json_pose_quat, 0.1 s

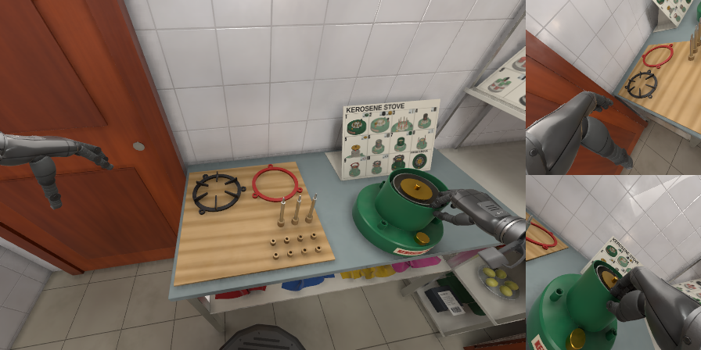R 422 -424 184, 47 5 -88, 85 25 47, 0, tips 14 40 124, 20 53 126, 4 54 125, -12 60 121, -27 50 110. L 332 416 314, 1 0 -100, -97 26 -1, 96, tips 15 12 123, 21 -106 124, 4 -106 125, -13 -107 122, -28 -104 102. Base. Head 5 45. Camera 70 7 632, 70 6 -71, 9 -100 0
{"right": {"position": [0.422, -0.424, 0.184], "rotation": [0.177, 0.587, 0.772, 0.169], "gripper": 0.000, "thumb": [0.014, 0.040, 0.124], "index": [0.020, 0.053, 0.126], "middle": [0.004, 0.054, 0.125], "ring": [-0.012, 0.060, 0.121], "little": [-0.027, 0.050, 0.110]}, "left": {"position": [0.332, 0.416, 0.314], "rotation": [0.003, -0.609, 0.793, -0.001], "gripper": 0.096, "thumb": [0.015, 0.012, 0.123], "index": [0.021, -0.106, 0.124], "middle": [0.004, -0.106, 0.125], "ring": [-0.013, -0.107, 0.122], "little": [-0.028, -0.104, 0.102]}, "base": [0.000, 0.000, 0.000], "head": [0.087, 0.787]}

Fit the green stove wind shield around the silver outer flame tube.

{"right": {"position": [0.422, -0.425, 0.186], "rotation": [0.180, 0.586, 0.771, 0.172], "thumb": [0.015, 0.064, 0.113], "index": [0.020, 0.038, 0.119], "middle": [0.004, 0.046, 0.121], "ring": [-0.012, 0.056, 0.119]}, "left": {"position": [0.332, 0.416, 0.313], "rotation": [0.002, -0.609, 0.793, -0.002]}}
